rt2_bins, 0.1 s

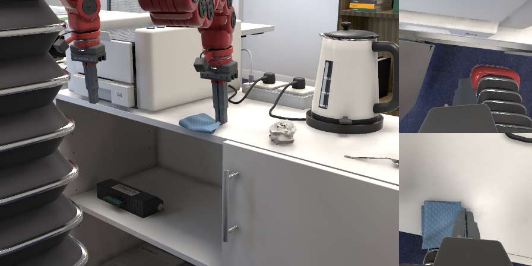R 486 4 821, 10 1 -99, 14 -99 0, 2. L 336 301 848, 9 2 -100, 21 -98 0, 0. Camera -491 -834 1180, 70 65 -29, 68 -73 0

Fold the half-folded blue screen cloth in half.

0 128 128 128 128 128 128 255 128 128 128 128 128 128 255
